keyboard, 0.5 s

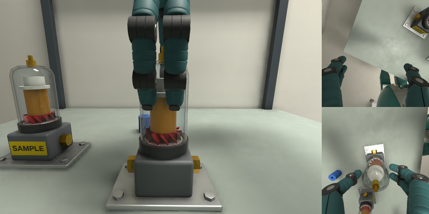R 4 15 174, -1 100 0, -9 0 -100, 63, tips 0 -40 145, 12 39 146, -12 40 146. L -309 -17 57, 0 100 0, 91 0 41, 126, tips 0 75 145, 12 -74 147, -12 -74 147. Base. Head -24 12. Camera 137, 0 21 98, 100 0 0

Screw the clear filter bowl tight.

R> q59 middle 0 -1 0
